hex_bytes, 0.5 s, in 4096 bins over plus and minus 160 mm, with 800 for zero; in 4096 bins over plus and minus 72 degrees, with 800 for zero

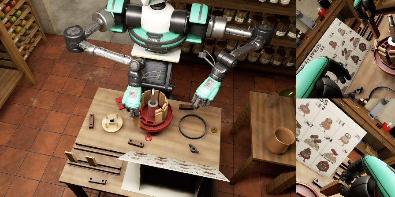R -51 912 590, 0 100 0, -22 0 -98, 3, tips 15 38 124, 23 56 125, 6 56 125, -10 43 56, -22 41 51. L 228 870 617, 0 100 -1, 69 1 72, 25, tips 15 -27 125, 24 -67 126, 6 -67 126, -10 -40 66, -22 -39 60. Base. Camera 1146, 0 81 59, 100 0 0

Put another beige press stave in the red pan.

A3263E84A800800800FFF800800800800800800800800800800800800800800800800800800800800800BBE800800800800800800800800800800800800800800800800800800
